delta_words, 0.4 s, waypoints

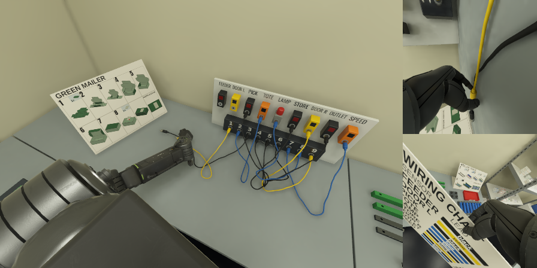R 719 136 -328, -18 98 -6, 92 19 35, 0, tips 13 33 104, 18 43 105, 3 43 104, -11 40 102, -23 42 91. L -104 678 557, -58 67 46, -60 3 -80, 14, tips 12 -21 104, 13 -57 106, 6 -37 62, -8 -34 55, -18 -33 50. Base. Head 37 49. Camera 1539, 0 75 66, 100 0 0

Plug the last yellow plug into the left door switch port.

R up 1t502530484i497478487m500495498r501494497l500500500 L left 2 away 1i499500499m500500500l500500500 B500500500
